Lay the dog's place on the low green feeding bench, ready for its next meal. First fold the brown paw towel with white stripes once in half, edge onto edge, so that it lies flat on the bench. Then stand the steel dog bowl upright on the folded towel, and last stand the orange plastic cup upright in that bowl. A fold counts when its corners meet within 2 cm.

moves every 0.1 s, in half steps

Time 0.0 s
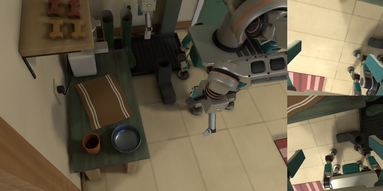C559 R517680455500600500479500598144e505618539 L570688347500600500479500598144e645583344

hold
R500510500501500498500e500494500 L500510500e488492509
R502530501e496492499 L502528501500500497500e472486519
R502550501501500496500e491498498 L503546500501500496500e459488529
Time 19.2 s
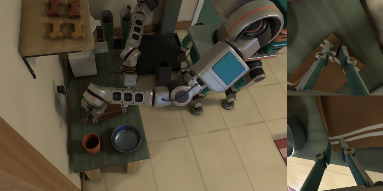C559 R498757396493586450472547584022e523686510 L458758376481598510420479555022e555693375

hold
hold
hold
R502472501 L506472502
R505446507502498501511 L514444501
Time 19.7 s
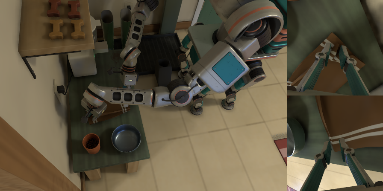C559 R498755396493586450473547584022e523686510 L458756376481598510419479555022e555693374

R509428527506488505500 L528410494500502500500
R515432552513478510524 L546400480500506500503
R518450578517468514500 L569422455500516497500
R523462594519462515512e446462569 L585452430499528494505
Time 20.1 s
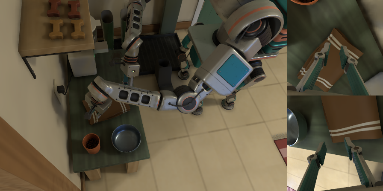C559 R501744405493589454460540583050e515679517 L466742372481598510422479559027e560693367

R524470603520460516500e450460573 L597480411499534494500
R523472607522460517513e455456571 L601496404499538494503
R522472608522460517500 L603500401499538494500
R523472610522458517513 L603502401499538494500
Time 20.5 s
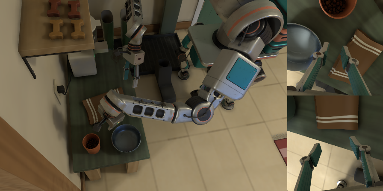C559 R504739422493592463439526575075e507673529 L482740356485598512436481574030e573694355

R523474610523458516500 L605504399499536494500
R522474608523458516512 L602504399499536494505
R521472606522460517500 L600502401498536496500
R521474600520462516506 L594502406498534496500
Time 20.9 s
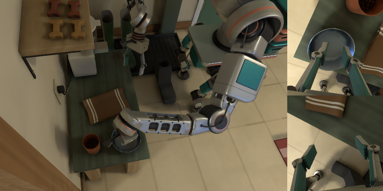C559 R508735439491595471421511561098e502662539 L499741340490599514452483586035e586692346

R519480586520468513500 L580504420498528496500
R514484567515474510500 L562502440500522497500e540492478
R508490542511484506500 L538502464500514497500
hold
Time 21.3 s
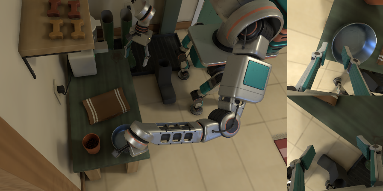C559 R510732450489597477413502550100e499655546 L509741330493599515462484591035e594690341

hold
L501500498
R500500500
hold
L499510502
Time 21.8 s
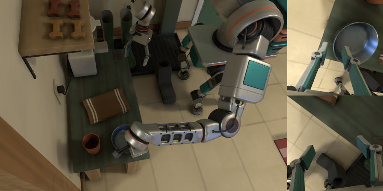C559 R510732450489597478413501549100e499654546 L509741330493599514463484591035e594690341

L499528504
L498546506
L497558508
L497558508
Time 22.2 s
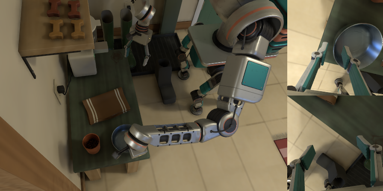C559 R510732450489597478413501549100e499654546 L509748331494599515463484591035e594693343

L498556509
L498544506
L499526504
hold
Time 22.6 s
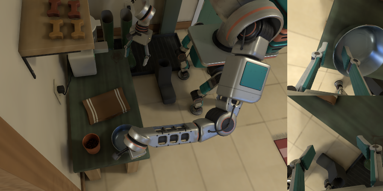C559 R510732450489597478413501549100e499654546 L508755332494599515463484591035e594696345

hold
L500502500500500500465
hold
L500500500
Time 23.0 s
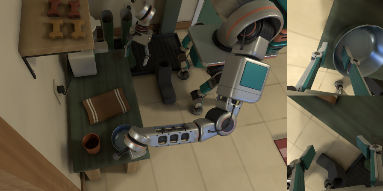C559 R510732450489597478413501549100e499654546 L508755332494599514463484591029e594696345

hold
hold
hold
L498488503
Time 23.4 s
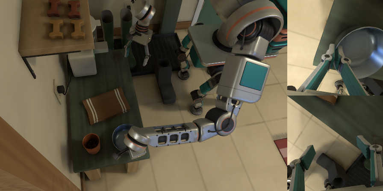C559 R510732450489597478413501549100e499654546 L508755332494599514463484591002e594696345

L495472506
L493456509
L493450512
L494456511
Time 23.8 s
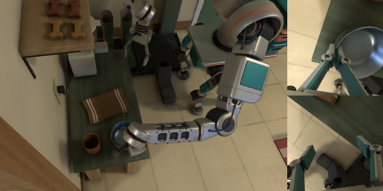C559 R510732450489597478413501549100e499654546 L507749334494599514463485592002e593694344

hold
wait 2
L500498500
hold
L498498503
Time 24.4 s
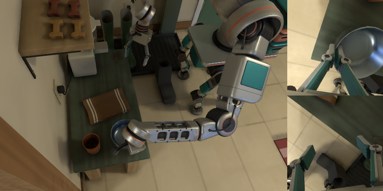C559 R510732450489597478413501549100e499654546 L507747334494599514463485591002e593693343

L484498523
L469496549e472512519
L450494580
L437492603
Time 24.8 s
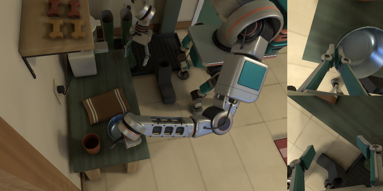C559 R510732450489597478413501549100e499654546 L502746342494599514462485591002e589694345

L430492615502500501500
L425492622
L425492622e427512557
L426494620
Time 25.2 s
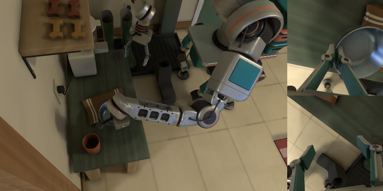C559 R510732450489597478413501549100e499654546 L490745362494599514462484591002e578696353

L434502611
L443512595
L457526571
L469534549
